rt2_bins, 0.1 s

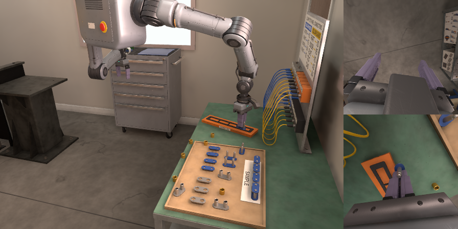R 379 -492 914, 0 0 -100, -99 10 0, 8. L 361 451 1008, 0 0 -100, 0 -100 0, 94. Base. Camera -777 -1092 1539, 66 63 -41, 68 -73 -2

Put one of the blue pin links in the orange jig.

0 140 130 127 128 128 135 254 128 128 128 128 128 128 0 128 128 128
